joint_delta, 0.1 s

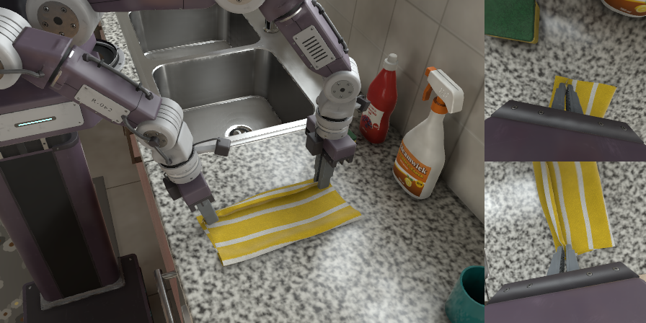R joints -68 83 45 8 37 -31, 259 357 24, 2 28 -96, 100 4 3, 7. L joints 66 71 71 0 37 -154, 245 615 21, 0 0 -100, 100 5 0, 6. Torso joints 849. Camera 834 205 753, -67 25 -70, 34 94 1

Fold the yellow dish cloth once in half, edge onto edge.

R500500500500500500499 L500500500500500500499
